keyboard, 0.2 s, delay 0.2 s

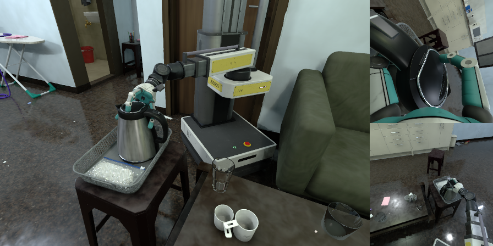R -188 344 602, -35 32 -88, -87 -46 18, 106, tips 0 -81 146, 22 13 143, -63 45 146. Camera 625, 1 53 85, 100 -2 0

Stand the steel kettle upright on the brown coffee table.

> a1 r20 k1 x20 thumb 0 -1 0 middle -1 -2 -1
